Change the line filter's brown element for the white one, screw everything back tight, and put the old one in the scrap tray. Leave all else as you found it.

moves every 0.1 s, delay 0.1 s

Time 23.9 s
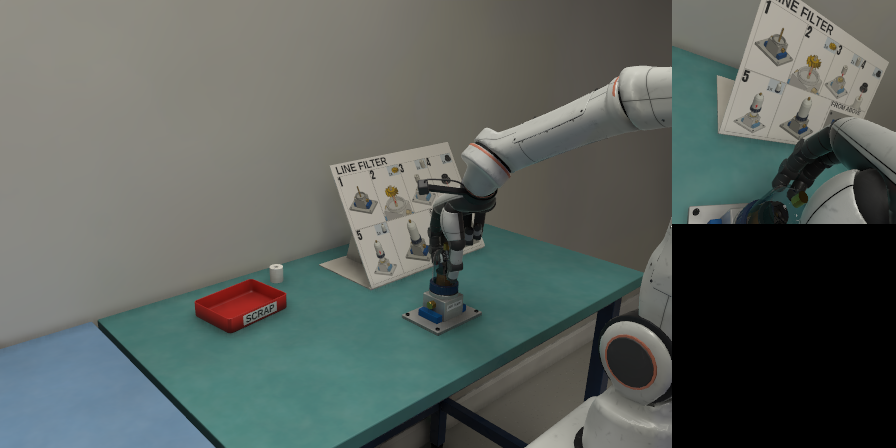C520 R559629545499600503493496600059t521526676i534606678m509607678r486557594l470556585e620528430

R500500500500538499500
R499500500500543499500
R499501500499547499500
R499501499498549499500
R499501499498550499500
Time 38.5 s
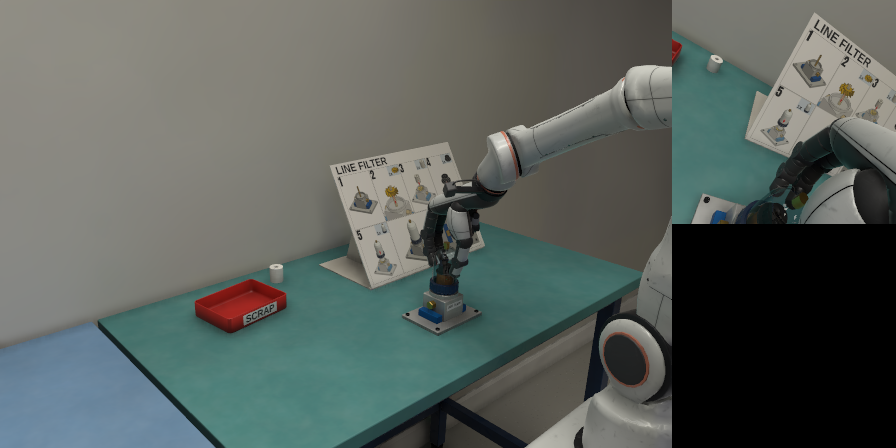C520 R559629545499600504456496590041t522536676i534598678m509597677r485561579l469559573e619528428

R501501501500484501500
R501501501500483500500
R500501500500481500500
R500501500500478501500
R500500501499475501500
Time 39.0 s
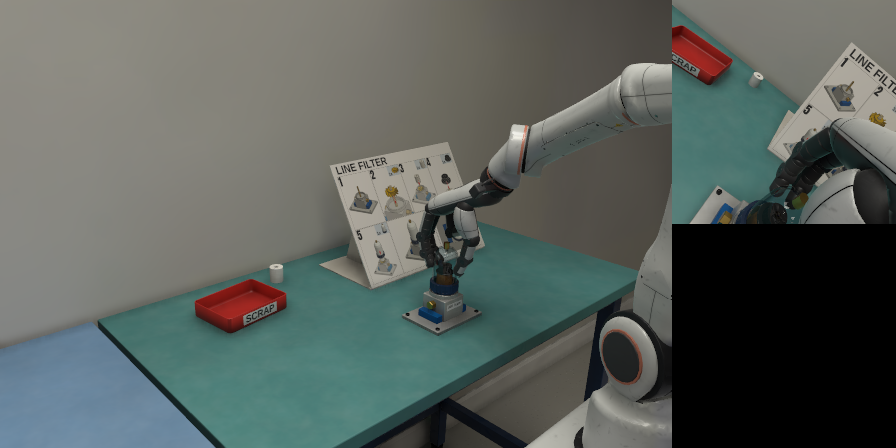C520 R559629545499600504430496572040t522536676i534598678m509597677r485561579l469559573e616528431

R500500501499472501500
R500500501499468500500
R500498501499463500500
R500497501499461501500
R500496501499464501500
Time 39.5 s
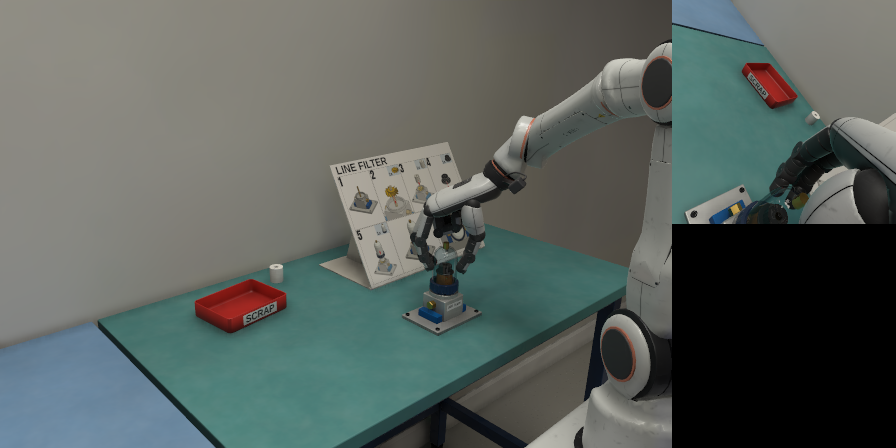C520 R559629546498600503403497523041t522536676i534598678m509597677r485561579l469559573e612528447

R500497501499474500500
R500498501498487500500
hold
hold
hold
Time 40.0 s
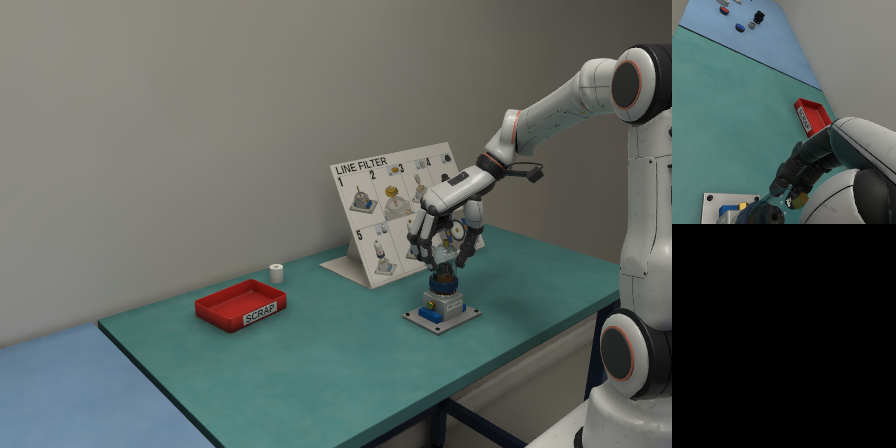C520 R559628546496600501401497484040t522536676i534598678m509597677r485561579l469559573e610530460

R500485499
R500471499500501500500
R501461499500504500500
R503461500500510500500
R511468505500523500500
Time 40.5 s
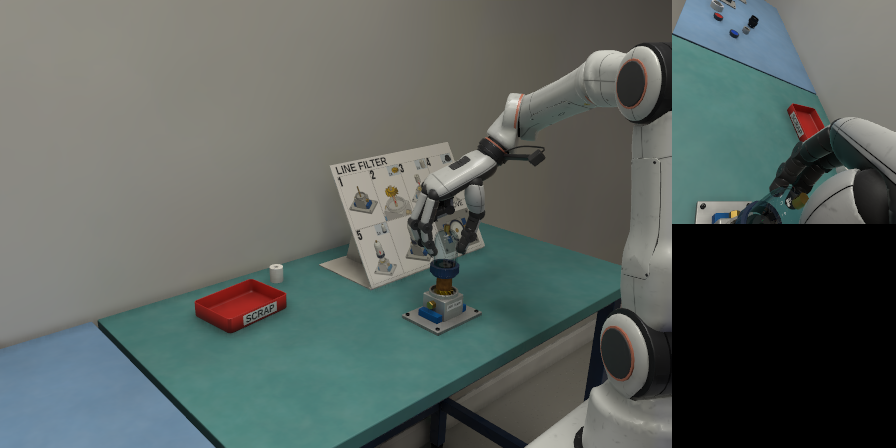C520 R559618546496600500401496486040t522536676i534598678m509597677r485561579l469559573e611529457

R521480510500537500500
R533493517500545500500
R542503523500547500500
R542508524501545500500
R537509521502541499500
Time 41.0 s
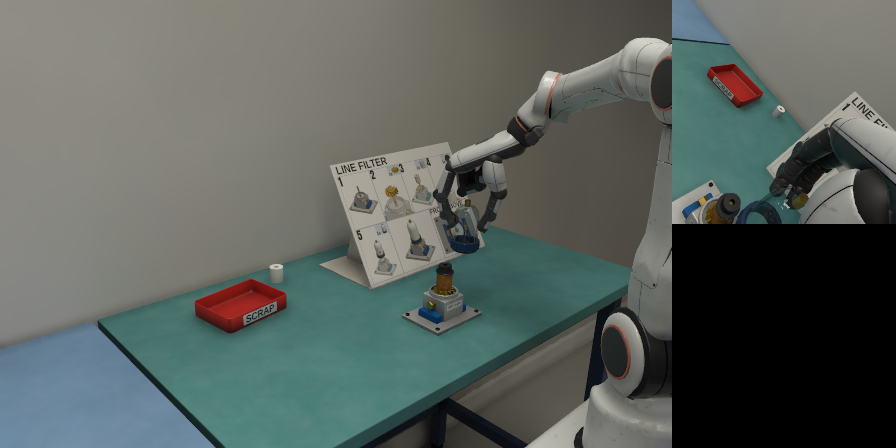C520 R572609553497600501414497551040t522536676i534598678m509597677r485561579l469559573e614528439

R530510516502536499500
R524511512502531499500
R519512510501527498500
R515513508501524498500i497484496m500487495
R511513506501521498500
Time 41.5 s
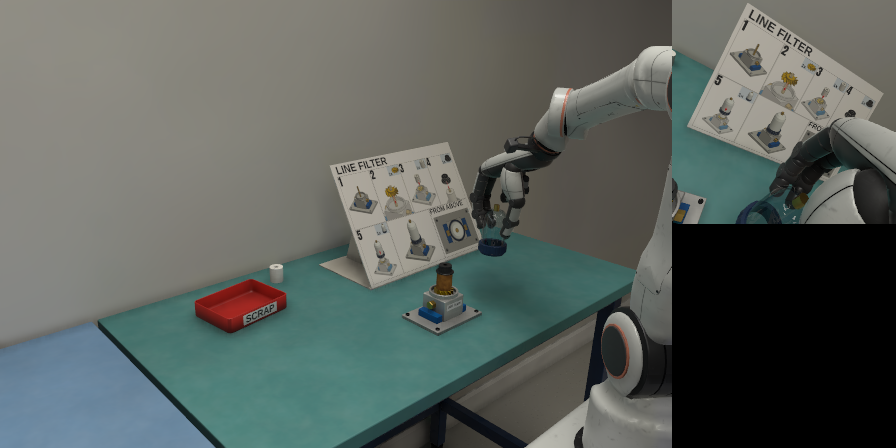C520 R588615562497600502462497592040t522536676i534598678m509597677r485561579l469559573e614528431

R508514504501519498500
R506514503501518498500
R505516502501518499500
R503516501501517499500
R502518501500517499500
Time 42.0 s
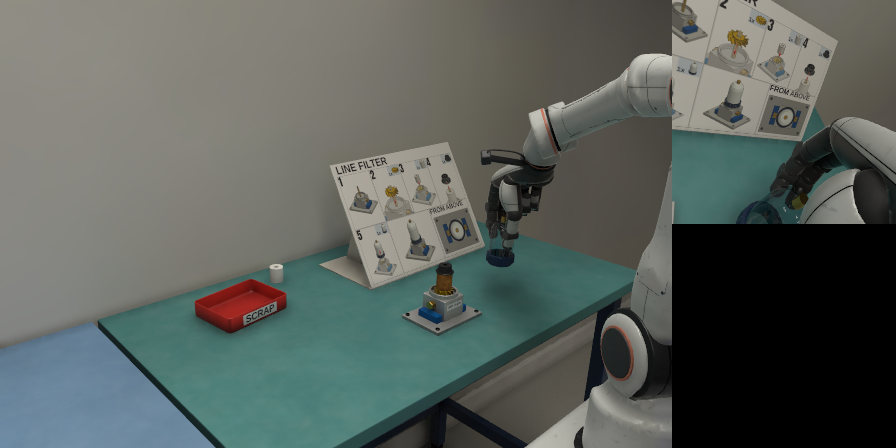C520 R592622565499600504498496600041t522536676i534598678m509597677r485561579l469559573e615528432

R501520500500519499500
R500524500500520498500
R499526499500522498500
R499528499500524499500
R500525500500520499500
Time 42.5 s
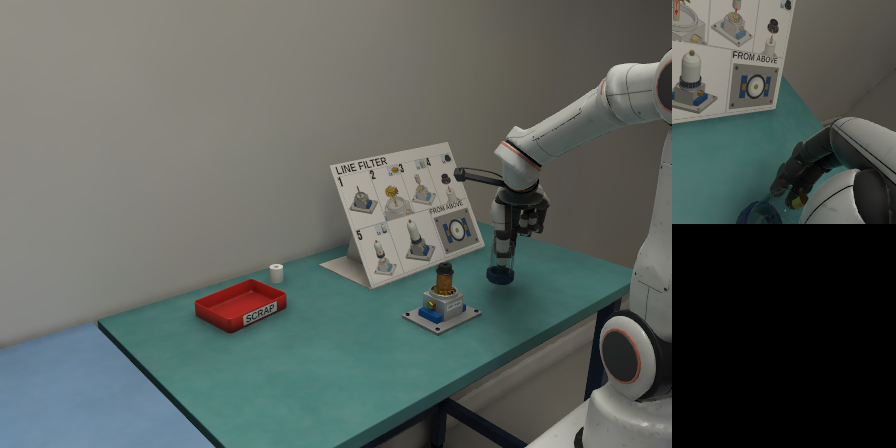C520 R593633565500600504535496594041t522536676i534598678m509597677r485561579l469559573e614528440

R500522500500514499500
R500517499500507499500
R500512499
R500506499
hold
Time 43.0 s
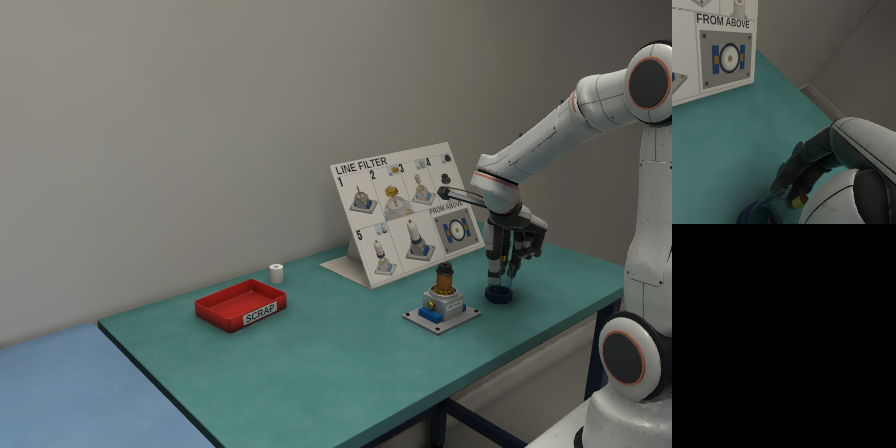C520 R593644565502600504555496584041t522536676i534598678m509597677r485561579l469559573e610528449

R500501499
hold
Rt501522494i498488497m500491497
R500501499500499500500t500508498i499496499m500497499
R500501499500497500500t500499500i500501500m500501500
R500501499500497500500t500499500i500501500m500501500
R501500499500497500500t500498500i500502500m500501500
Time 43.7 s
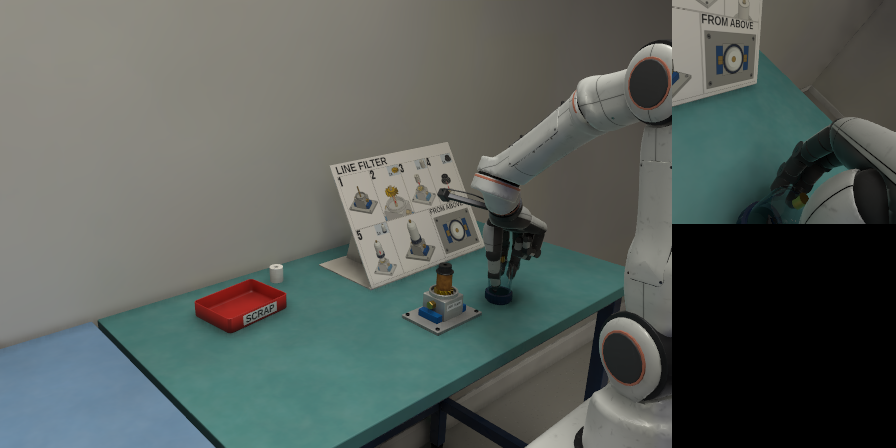C520 R593644565502600504552495585044t521534676i534600678m508599677r485561579l469559573e610528449

R501500499500497500500t500498500i500502500m500502500
R501498500500500500500t500494500i500505500m500506500r500499502l500499502
R500490500500513500500t500491500i500508500m500509500r500500505l500500504
R499482499500527501500t500493500i500505500r500499506l501497507
R498477499499536501500m500503500r501495507l501499504
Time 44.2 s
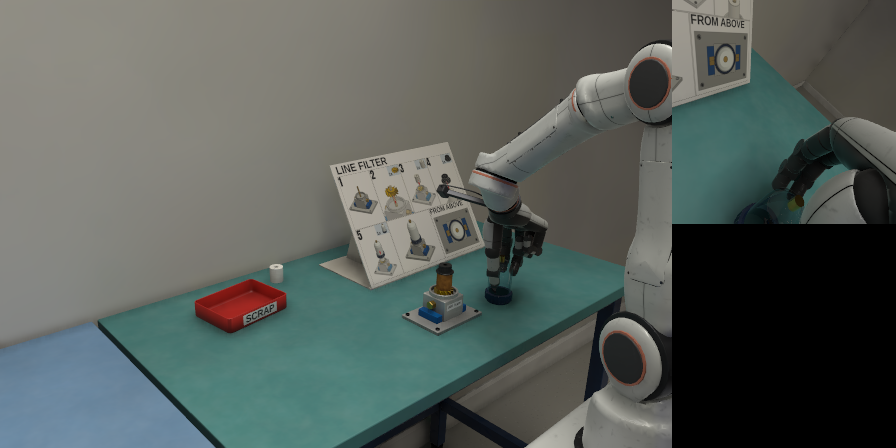C520 R593641565502600504561495579059t521527676i534607678m508607677r485561583l468559576e610528449

R498475500499540500500r501496506l502497505
R498474500498541500500r500498506l501498504
R498474500498542500500r499501505l501498504
R498473500498541500500r500500503
R495473499498541500500r500500502l500501502
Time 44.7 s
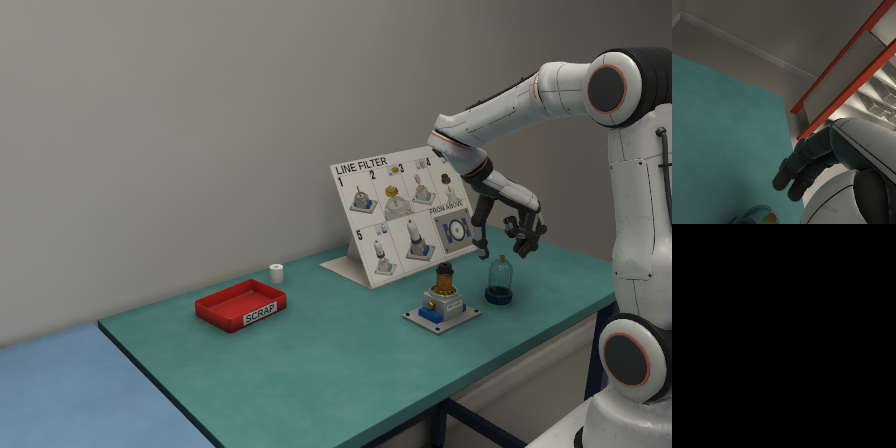C520 R592627565503600503599497516062t521525676i534608678m508608677r486557592l470555583e602531462

R486479493498542500500
R476489486498543500500
R466497480498545500500
R461501478499546501500
R459502476499547502500
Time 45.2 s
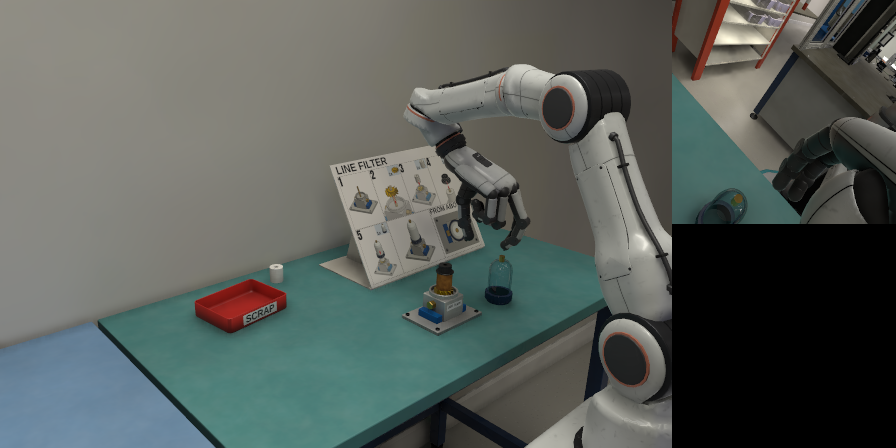C520 R581620558504600500579497439062t521525676i534608678m508608677r486557594l469556585e594540481

R460501476498547502500
R466500479498542502500
R472501482499535502500
R480504486499531502500
R486507490499529502500
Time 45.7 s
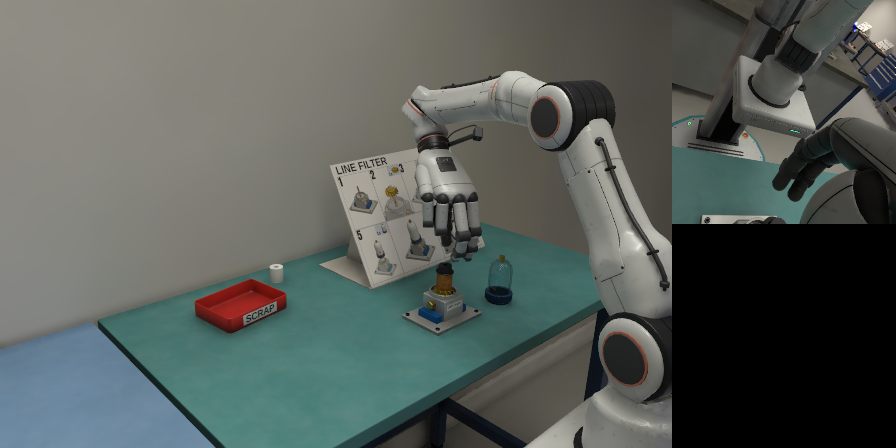C520 R562621548502600498515498401062t521525676i534608678m508608677r486557594l469556585e592545487

R493511495500527503500
R497513497500525503500
R499508498500516502500
R500502499500506502500
hold
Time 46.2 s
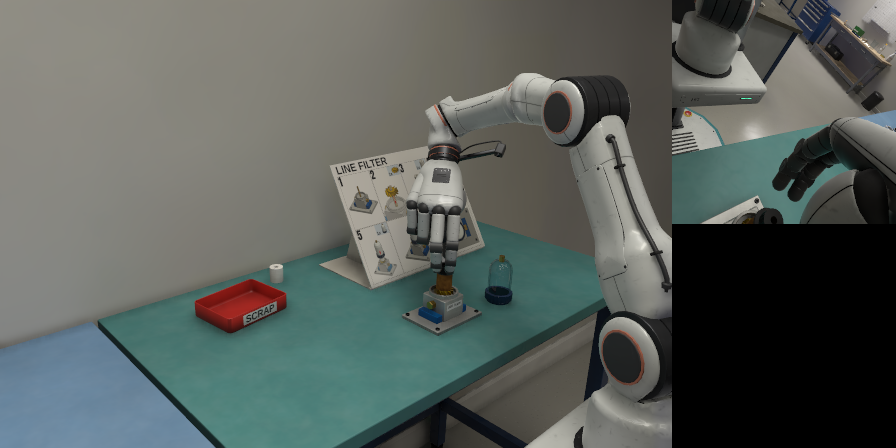C520 R559626546501600497475497403062t521525676i534608678m508608677r486557594l469556585e597543486

hold
R501505499t500504500i500495500m500496500
R501510499t500510500i500490500m500490500
R501508499t500503500i500499500m500499500
Rt501512499i499495499m500496499r500501497l501500498
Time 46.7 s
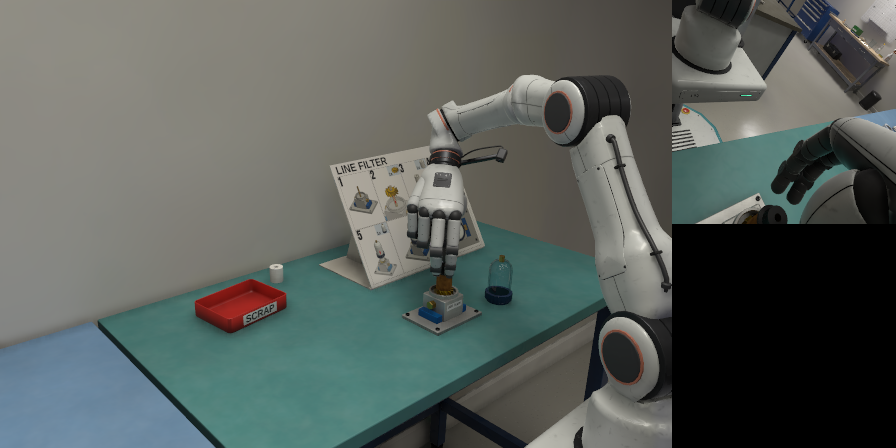C520 R559629546499600497475497403049t521531676i534601678m508602677r486557594l469556585e597543486

Rt500501500i500497500m501497500r500501500l501500500
Rt500502501i500496501m500496501r500500501
Rt499500501i500497501m500497501
Rt500508499i500497499m500497499r500500499l500500499
Rt500501500i500497500m500498500r499500500l500499500
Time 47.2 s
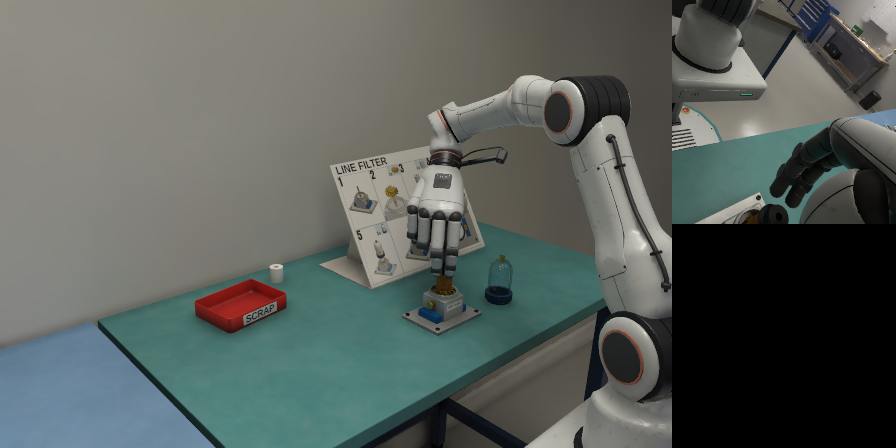C520 R559629546499600497475497403042t521535677i533598678m509598678r486557594l470556585e597543486

R500499499501499500500t500504500i500493500m500493500r499500500
R500499499501498500500t500507501i500489501m500490501r500500501l500500501
R500499499500497500500t500510500i500489500m500488500
R501499499500496500500t500509500m500495500
R501499499500492500500t500499500
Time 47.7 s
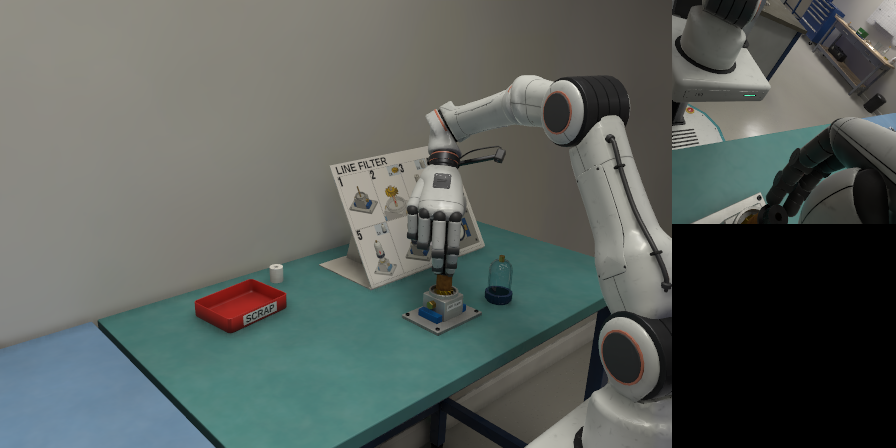C520 R559629546499600497478497402021t522544677i534586679m509587678r486557594l469555585e597543486

R501499499500486500500t500508498i499494498m500496498r500500498l501500498
R500500499500473500500t501517494i498490496m500491496r500500496l501501496
R500500499501462499500t502525492i498487496m499488495r500500496
R500500499501454499500i498488496r500500496l501501496
R500500499501448498500i498487496m499487494r500500496l501501496
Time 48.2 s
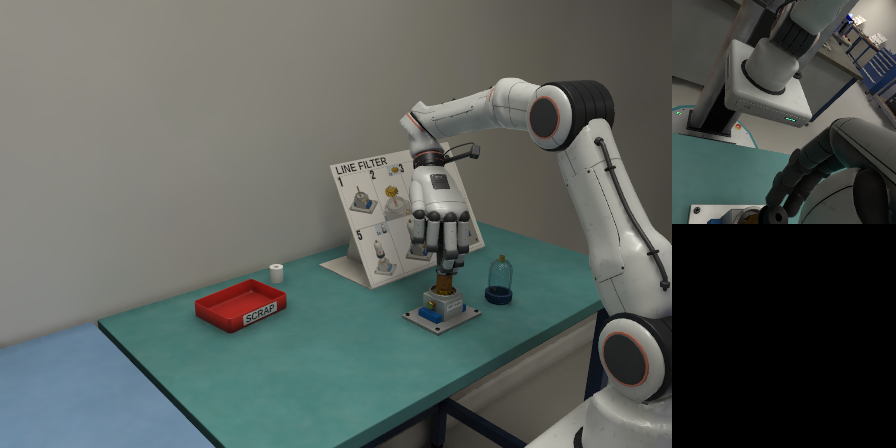C520 R559629546499600498525498403018t522546676i534584678m508587678r486557590l470556581e592545487

R500500498501446498500i498488496r500500496
R500500498501444498500t502524492r500501496l500501497
R501499498501443498500r500501496l500501497
R501499498501444498500
R502499498501444499500m500488495r499501496l500501497
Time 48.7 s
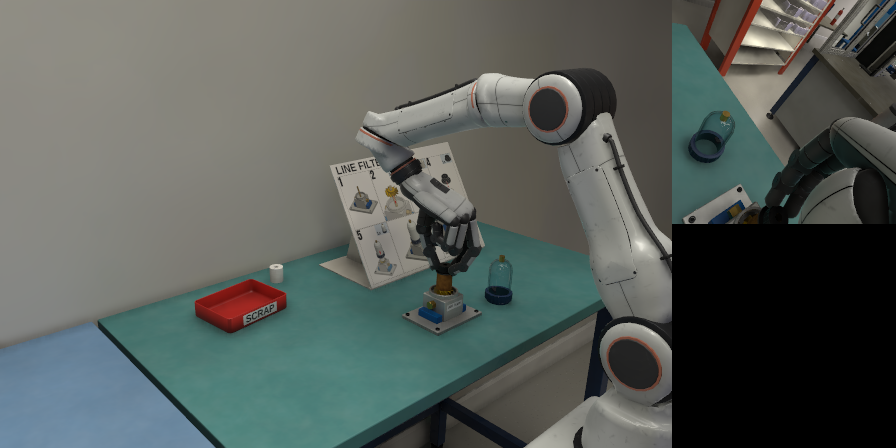C520 R559629546502600500596498472018t522546676i534583678m508586678r486558584l470558576e587539474

R502499498501444499500
R502500498501445499500
R502500499501446500500r500502498l500501499
R503500499501449500500
R503500499502452500500
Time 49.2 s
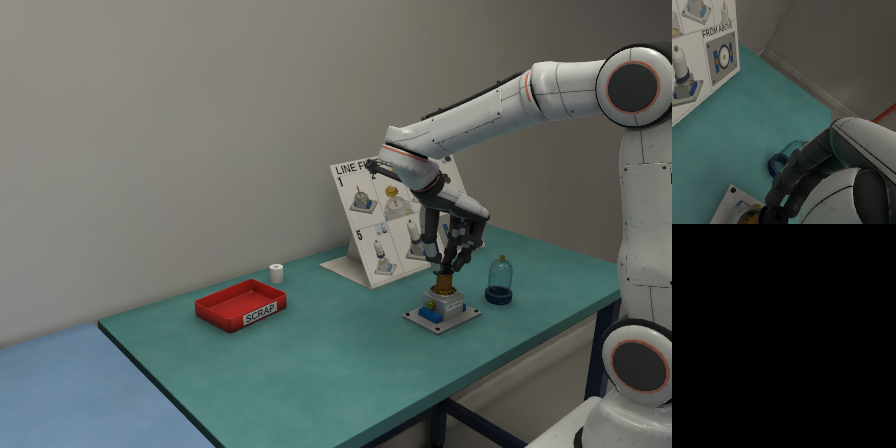C520 R559629546502600502573497568018t522546676i534583678m508586678r486559580l469560573e602529451

R503500499502454501500
R503500499501455501500
R503500499501460501500
R502500499501467501500
R502500499501474501500
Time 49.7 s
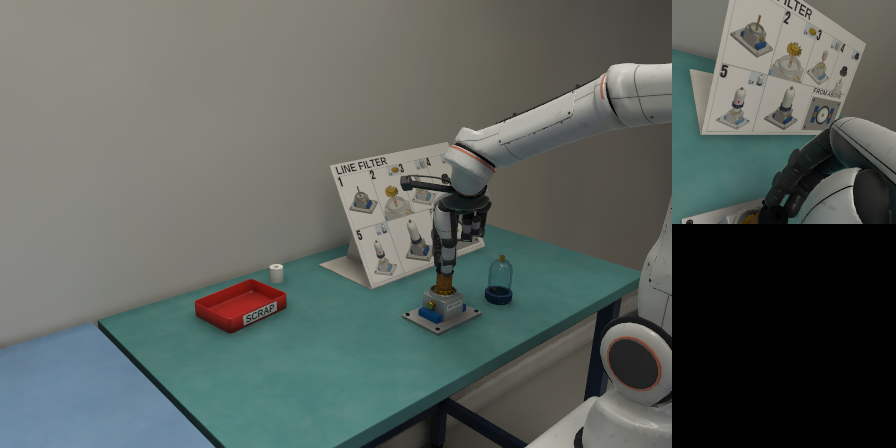C520 R559629545500600503500497600018t522546676i534584678m508586678r486560580l469560573e619528432

R502500499501478501500
R502500499501481501500
R502500499500483501500
R502500500500485501500
R502500500500486501500t500523492i497487495m500487494r499501499
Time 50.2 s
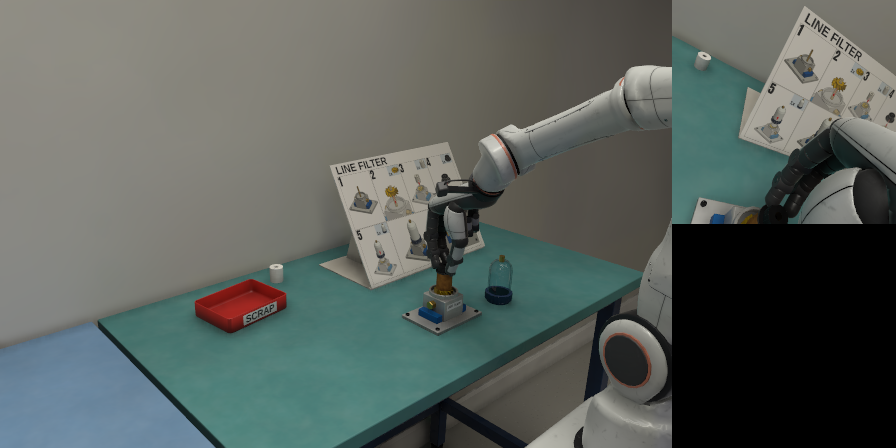C520 R559629545499600504463496593018t522547676i534584678m508587678r486560580l469560573e620529427

R502500500500485501500
R501500500500485501500
R501500500499484500500
R501500500499483500500
R501500500499480501500
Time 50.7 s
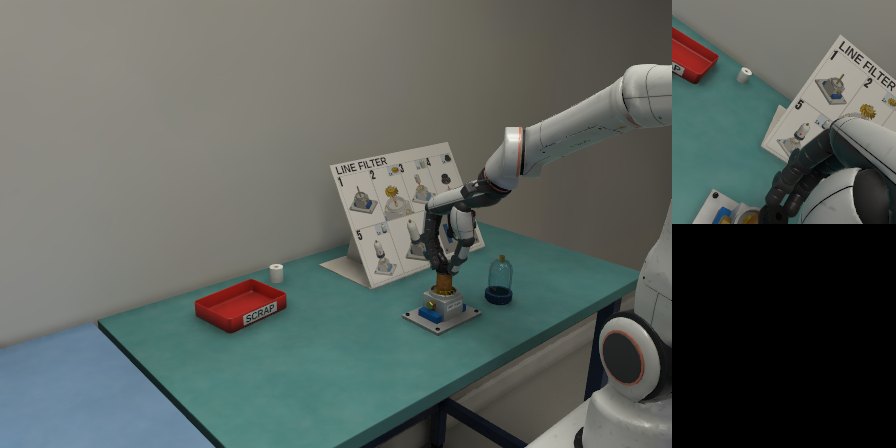C520 R559629545499600504438496578018t521547676i534584678m508587678r485561579l469560573e617528429

R501500500500477501500
R501500501500474501500
R501500501499471500500
R501499501499467500500t503522493m500486494
R500499501499462500500
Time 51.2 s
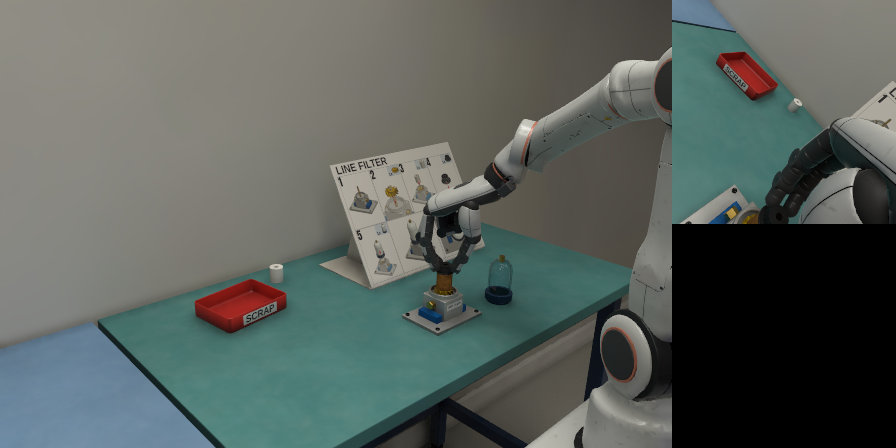C520 R559629545497600504408496540018t520547676i534584678m509587678r485561579l469560573e614528439

R500499501499458500500
R500499501498454499500
R500499501498454499500
R500499501498459499500
R500499500498470499500
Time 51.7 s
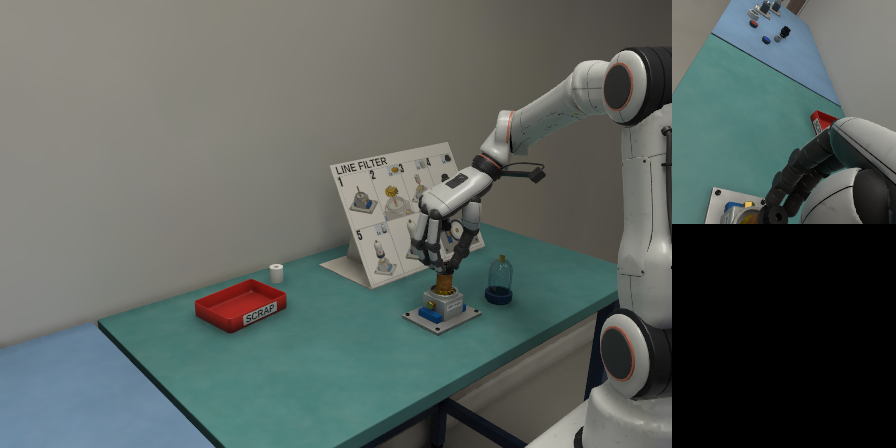C520 R559629546496600502408497461018t521546676i534584678m509587678r485561579l469560573e609531464

R500499500498484499500
Rt504523492
hold
hold
R500499499500502500500t502514496i498492498m500491496
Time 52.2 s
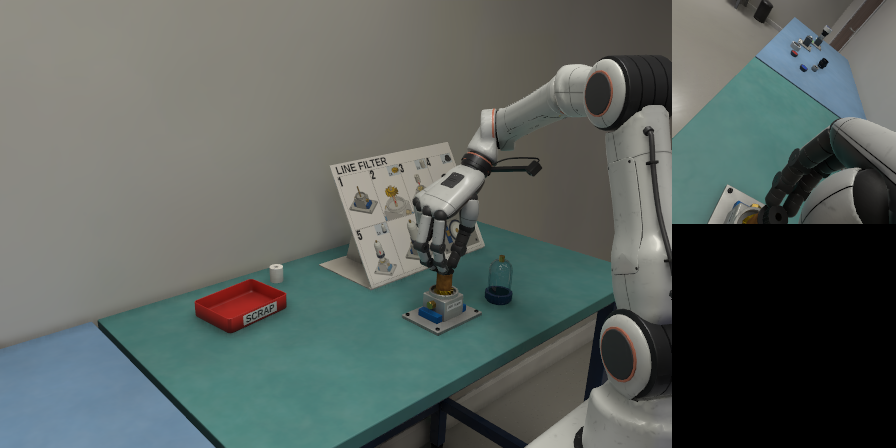C520 R559629546497600499418497443018t521546676i534584678m509587678r485561579l469560573e606535473

R500500499500504500500t500502500i500499500m500499500
R500499499500505500500t500499500i500501500m500501500
R500499499500507500500t500499500i500502500m500502500
R501500499500518500500t500499500i500502500m500503500
R501500499500531500500t501498500i500503500m500504500
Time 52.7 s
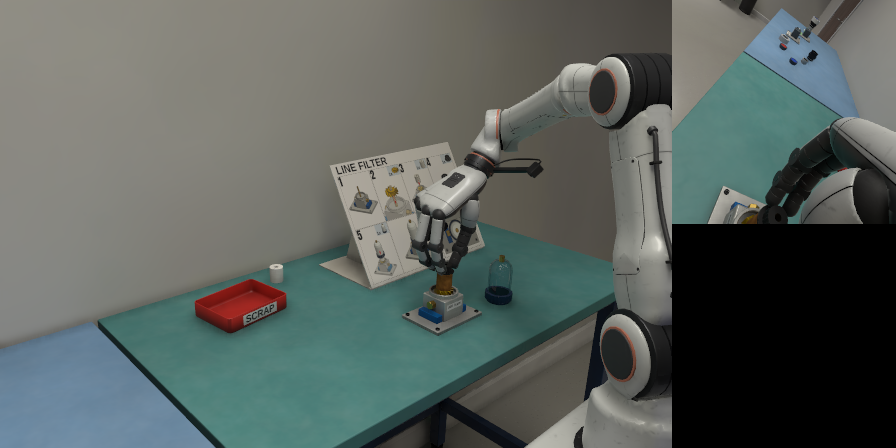C520 R559629546497600499412497453022t520544677i534586678m509588678r485561579l469560573e607534471

R501499499501541500500t501493500i500509500m500507500r500499502l501498503
R501499498501545500500t501491500i499511500m500507500r500499505l500498504
R502498498501544501500t501494500i499507500r501496507l501497508
R501498498502541501500t500499500r500498508l501499504
R501499498502536501500r500500506l502497505
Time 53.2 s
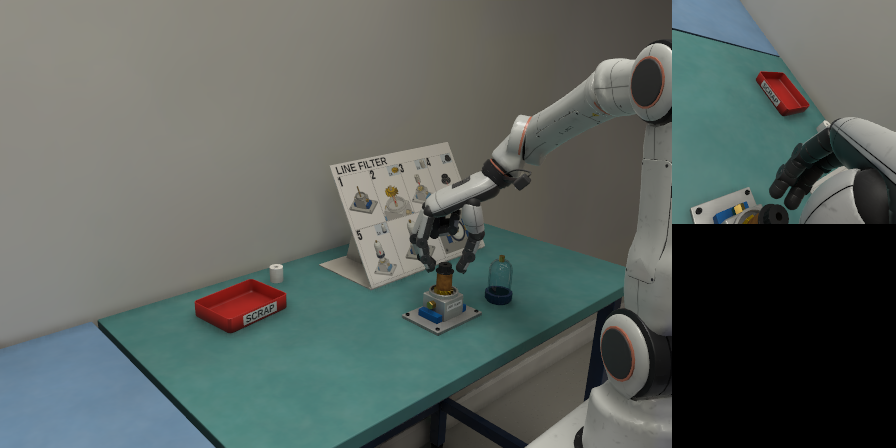C520 R559629546497600500404497527040t521535677i533597678m509597678r486558586l469557579e612528450

R501499498502532500500r500500506l501498504
R501499499502528500500m500499499r500500503
R500499499502525500500r500500503l500500502
R500499499501521500500r500500502l500501502
R500499499501519499500
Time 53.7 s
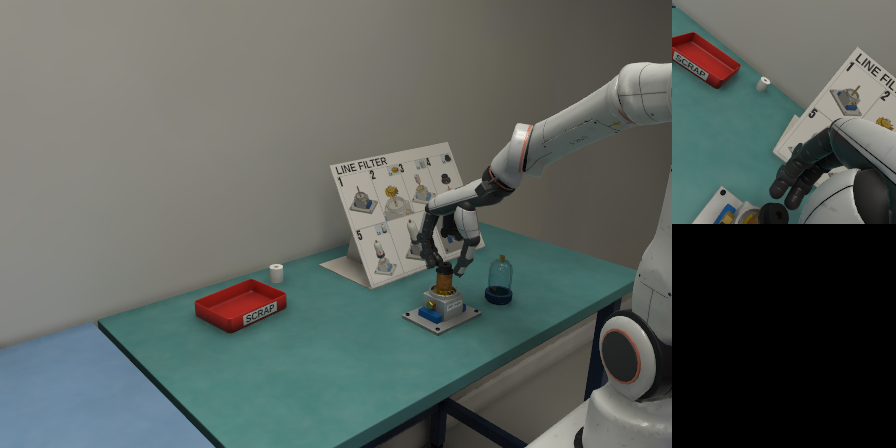C520 R559629545497600502432496573038t521536677i533596678m509596678r486557593l469555584e616528432

R500499499501517499500
R500499499501515500500
R500500499501514500500
R500500500501514499500
R500499500500514499500
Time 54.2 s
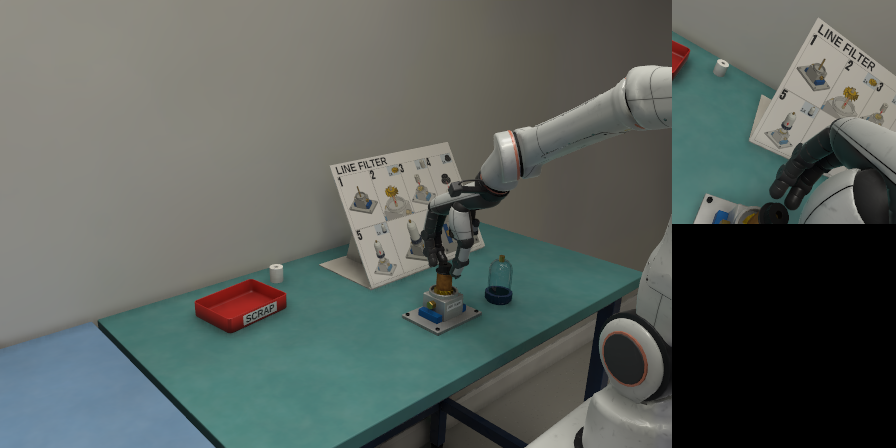C520 R559629545497600504457496590038t521536677i533596678m509596678r486557594l469556585e619529427

R500499500500515499500
R500500500500516499500
R500500499500518499500
R500500499500522500500
R500499500500526500500
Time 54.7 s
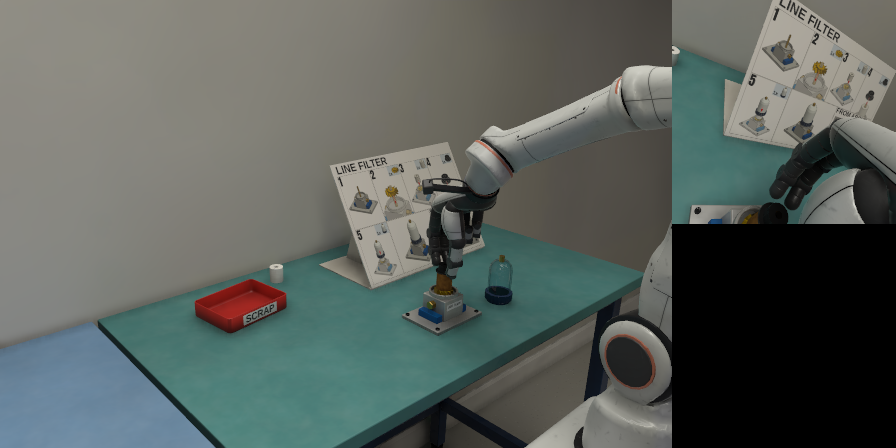C520 R559629545499600504487496599038t521536677i533596678m509596678r486557594l469556585e620529428

R500500500500534499500
R500500500500541499500
R499500500499545499500
R499500500499547499500
R499501500498549499500
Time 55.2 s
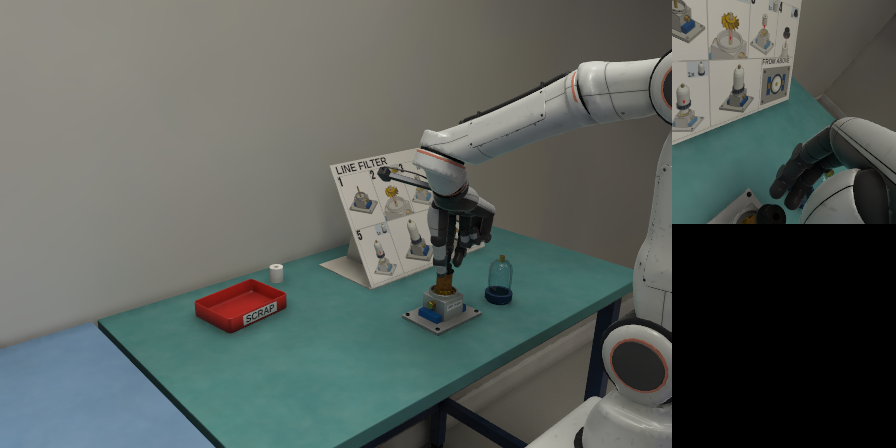C520 R559628545500600505555496583038t521536677i533596678m509596678r486557594l469556585e613528440

R499501500498551499500
R499502500497552499500
R499502499497554500500
R499502499498554500500
R500501500498554500500
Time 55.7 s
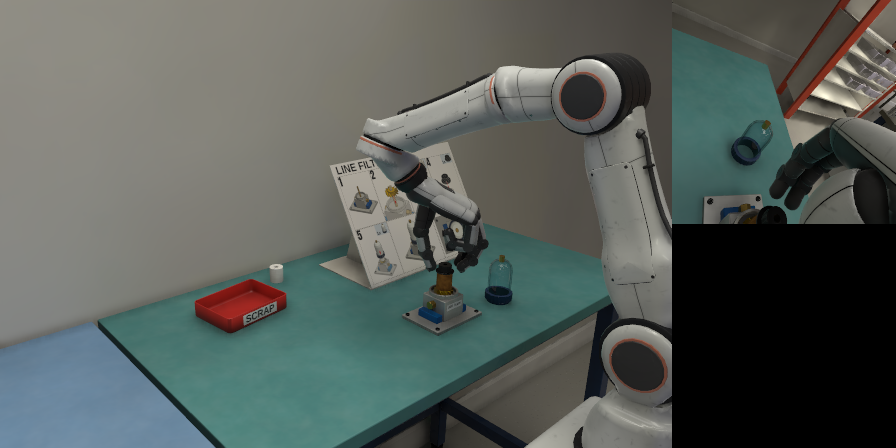C520 R559628545503600503600497500038t521536677i533596678m509596678r486557594l469556585e592533463

R500502500497554501500
R500502500498555502500
R500501500498554502500
R501500500498554502500
R501499500499550502500
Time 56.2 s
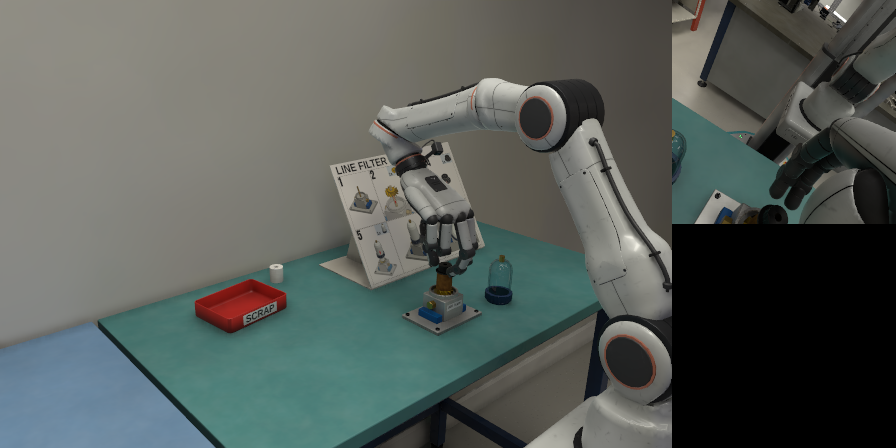C520 R559629546503600499553498415038t521536677i533596678m509596678r486557594l469556585e586544483

R501499499499546503500
R500498499499541503500
R500498500500535503500
R500498499500523503500
R500498499500509503500
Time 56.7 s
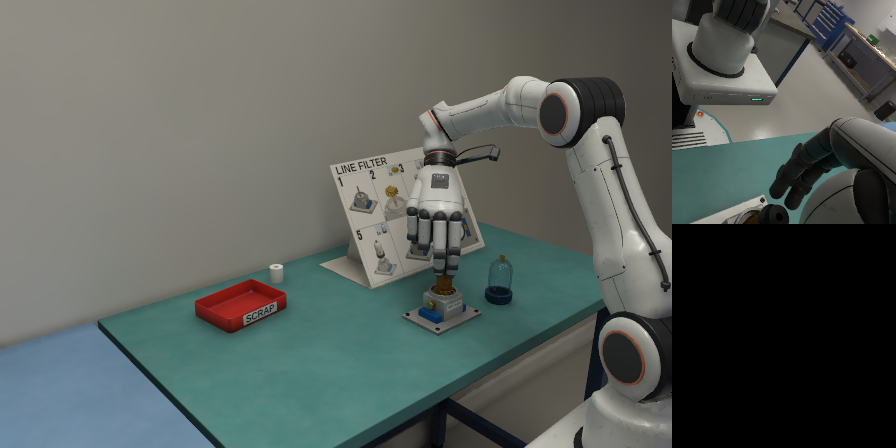C520 R559629546501600498479498402038t521536677i533596678m509596678r486557594l469556585e595544487

R500499499500502502500
hold
Rt500501500i500498500
R501499499501499501500t500507500i500493500m500494500
R501499500501498501500t500512500i500488500m500489500
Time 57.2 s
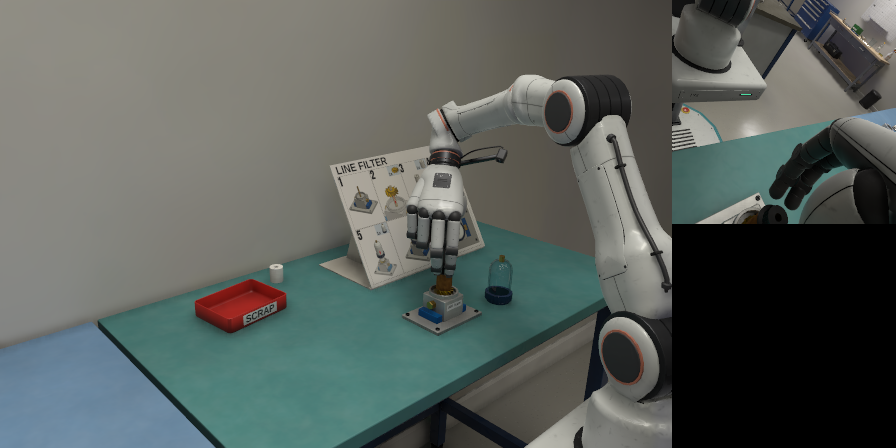C520 R559629546499600497475497403037t521537677i533595678m509596678r486557594l469556585e597543486

R500499499500497500500t500511500i500494500m500489500
R500499499500497500500t500504500i500494500m500495500
R500499499500493500500t501505498i500497499m500498499r500500499l501500499
R500500499500488500500t501515495i499492497m499494496r500500496l501500496
R500500499500477499500t502524492i498489496m499490495
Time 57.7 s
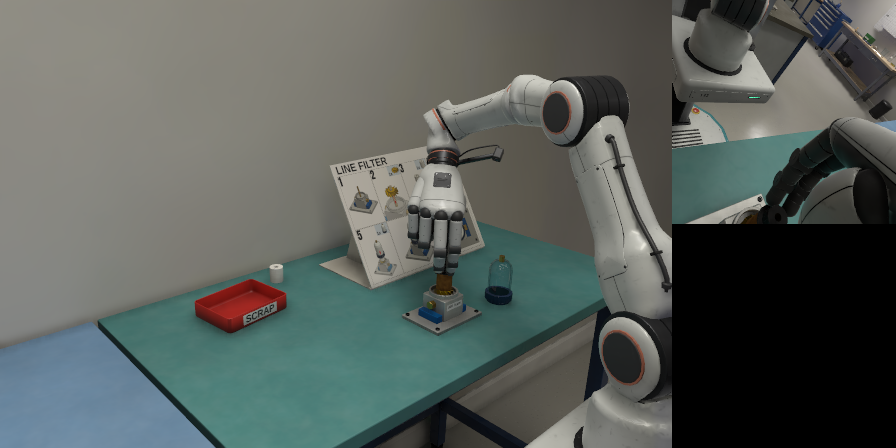C520 R559629546499600498484498401021t522544677i534586678m509587678r486557594l470556584e596543486

R500499499500465499500t501525492i498489496m499489495r500500496l501501496
R499499498501456499500i498489496m500488495r500500496l501501496
R500500498501450499500r500500496
R500500498501447498500r500501496l500501497
R500500498501445498500r500501496l500501497
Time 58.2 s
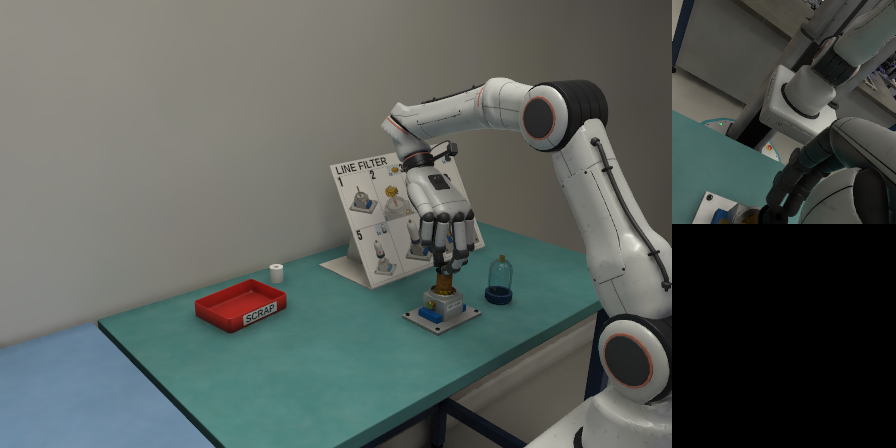C520 R559629546500600498556499417019t522546676i534585677m509588678r486557587l470557578e588545485

R500499498501444498500
R501499498501444498500i498490497r500501496l500501497
R501499498501444498500
R502499498502444499500
R502499498502445500500r499502498l500501498
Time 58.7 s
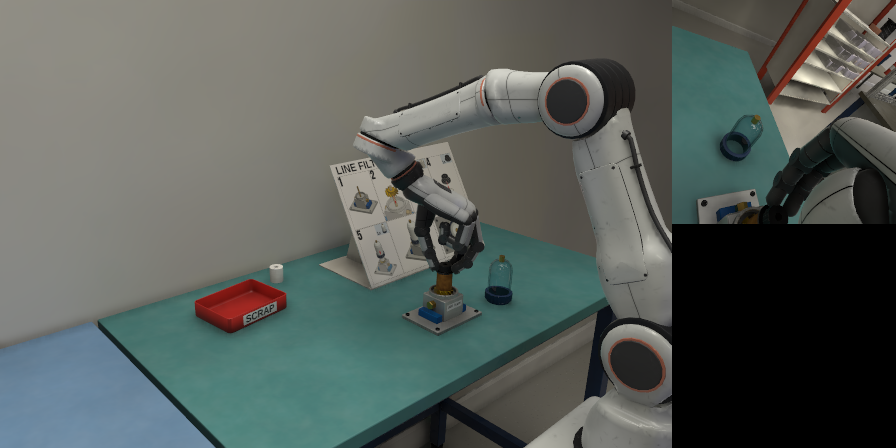C520 R559629546503600500600497507019t522546676i534585678m509588678r486558581l469559574e589536467

R502499498501446500500
R502500499501447499500
R503500499502451500500
R503500499502453501500
R503500499501454501500
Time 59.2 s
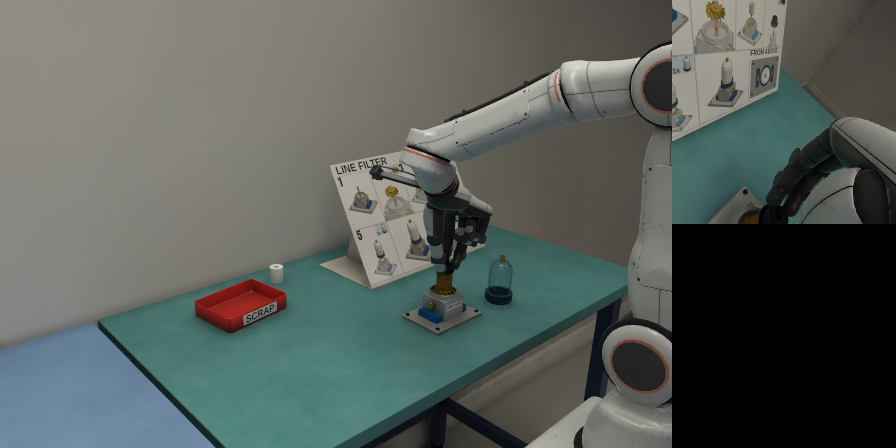C520 R559629545502600503550497587019t522546676i534585678m509588678r486560580l469559572e609528444

R502500499501458500500
R502500499501465501500
R502500499501471501500
R502500499501477501500
R502500499501480501500
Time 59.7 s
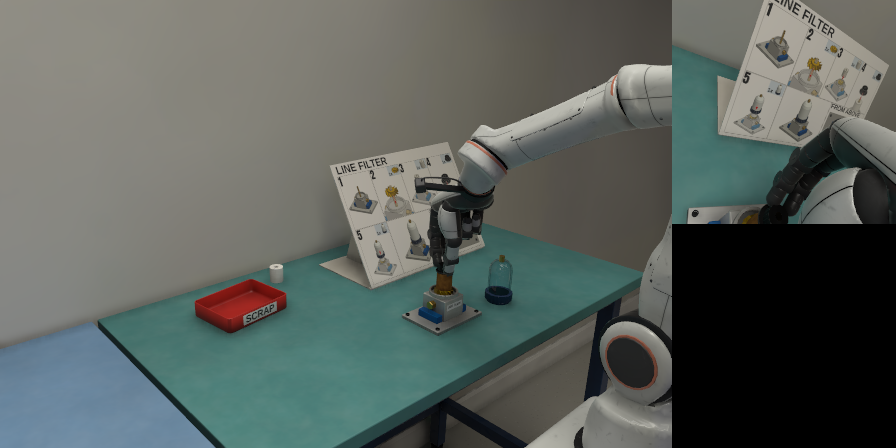C520 R559628545500600504484496599019t522546676i534585678m509588678r486560580l469559572e620528430

R502500500500482501500
R502500500500484501500
R502500500500486501500
R501500500500486501500
R501500500500485501500
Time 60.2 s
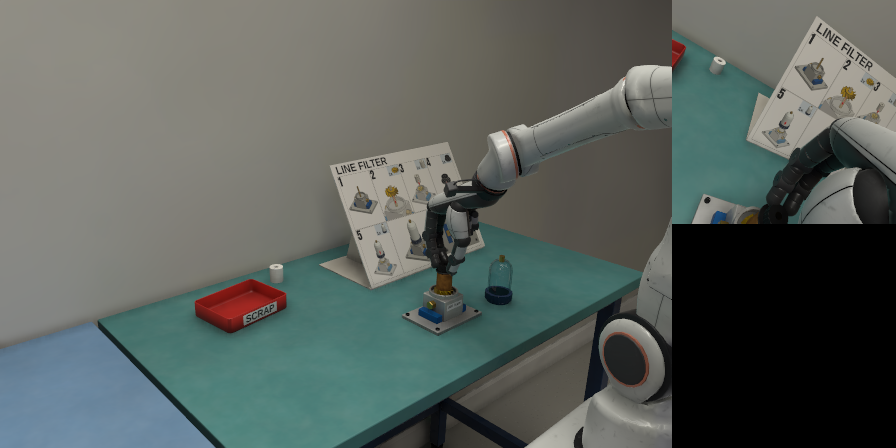C520 R559628545499600504454496589019t522547676i534586678m509588678r486560580l469559572e619529427

R501500500500484501500
R501500501499483501500t501522492i498488496m499486494r500501499
R501500501499481500500
R501500500500479500500
R501500501500476501500
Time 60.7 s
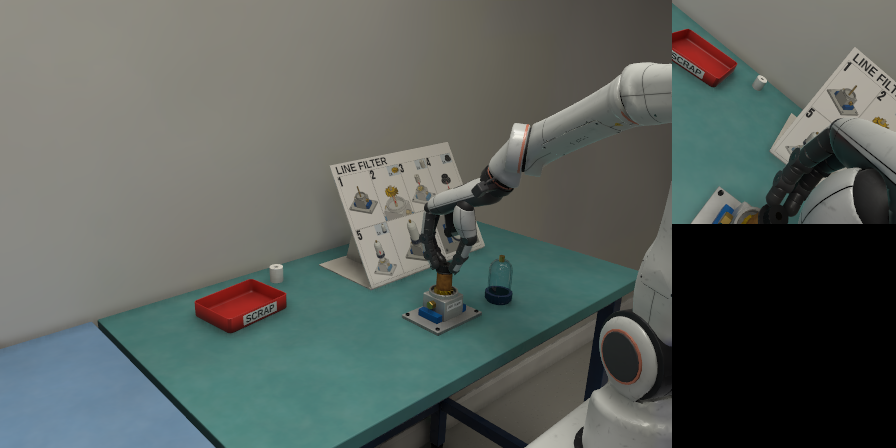C520 R559629545498600504428496569019t521547676i534585678m509588678r486561579l469560572e616528431

R500499501499472501500
R500499501499468500500
R500499501499463500500
R500499501499459500500
R500499501499454500500
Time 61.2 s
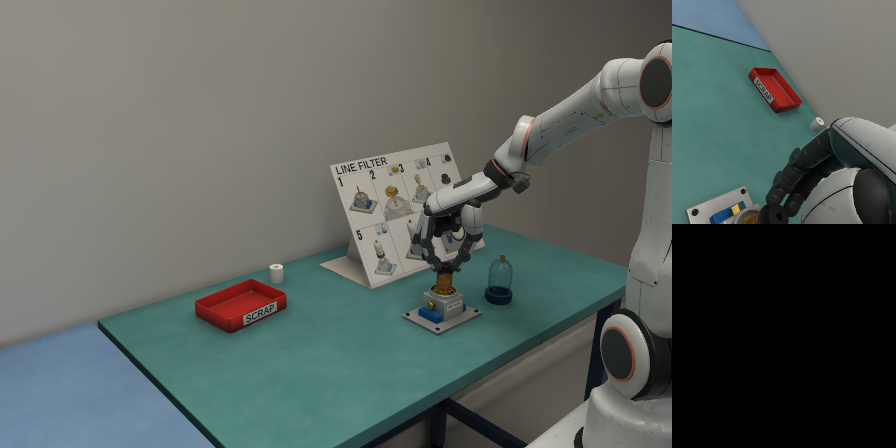C520 R559629545497600503401496516019t521546676i534585678m509588678r486561579l469559572e612528446

R499499501498453499500
R499499501498457499500
R499499501498465499500
R499499500498480499500
hold
